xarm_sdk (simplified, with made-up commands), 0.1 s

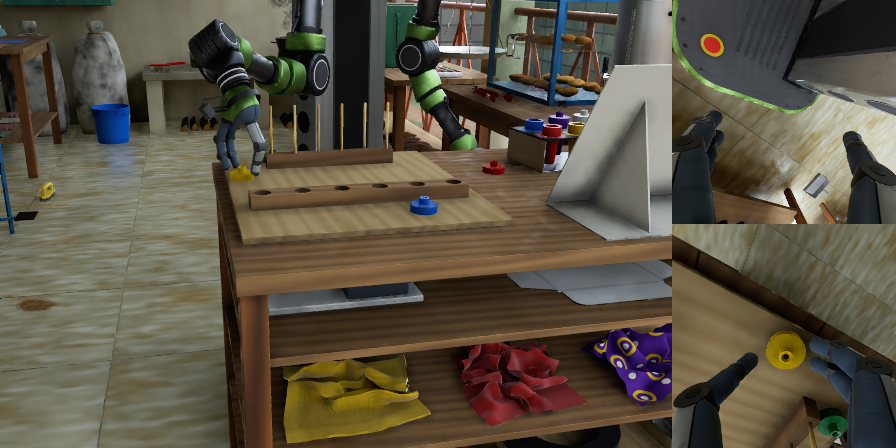R 318 -553 842, 0 0 -100, -98 -18 0, 56, tips 0 -37 145, 12 36 146, -12 36 147. L 37 206 525, -38 -14 -91, -86 -31 41, 126, tips 0 75 145, 12 -74 147, -12 -74 146. Base. Camera 1486 -1169 1179, -76 55 -33, 58 81 1
right.set_servo_cartesian([317.6, -553.0, 841.8, -180.0, 0.2, -79.4])
right.set_gripper_position(379)
right.move_thumb(0.0, -37.4, 145.4)
right.move_index(11.5, 36.0, 146.5)
right.move_middle(-11.5, 35.8, 146.9)
left.set_servo_cartesian([36.6, 205.9, 524.9, 156.1, 0.0, -69.9])
left.set_gripper_position(850)
left.move_thumb(0.0, 75.1, 145.5)
left.move_index(11.5, -74.1, 146.7)
left.move_middle(-11.5, -73.9, 146.5)
base.move(0.0, 0.0, 0.0)

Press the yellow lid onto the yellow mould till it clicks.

right.set_servo_cartesian([317.9, -552.7, 830.2, -180.0, 0.1, -79.4])
right.set_gripper_position(337)
right.move_thumb(0.0, -34.0, 145.4)
right.move_index(11.5, 33.0, 146.5)
right.move_middle(-11.5, 33.3, 146.9)
left.set_servo_cartesian([36.6, 206.1, 524.8, 156.0, -0.1, -69.9])
left.move_thumb(0.0, 75.2, 145.4)
left.move_middle(-11.5, -74.1, 146.4)
base.move(-0.1, -0.1, 0.0)
